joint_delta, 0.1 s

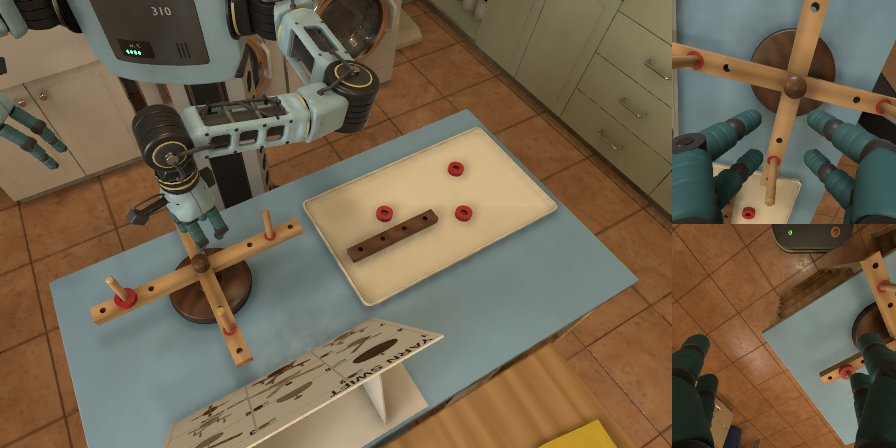R joints 93 43 -64 110 -78 115 160, 411 -158 1106, 0 0 -100, 0 100 0, 112, tips 19 -66 131, 19 66 131, -19 66 131, -19 -66 131. L joints 86 39 -74 98 88 -103 104, 484 146 1012, 2 -1 -100, -70 -71 -1, 35, tips 19 25 131, 19 -25 131, -19 -26 131, -19 25 131. Torso joints 682. Base. Camera 903 401 1689, -55 -3 -83, -6 100 1

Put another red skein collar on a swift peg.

L480624522605525491482499i500500500m500500500r500501500 B500500500
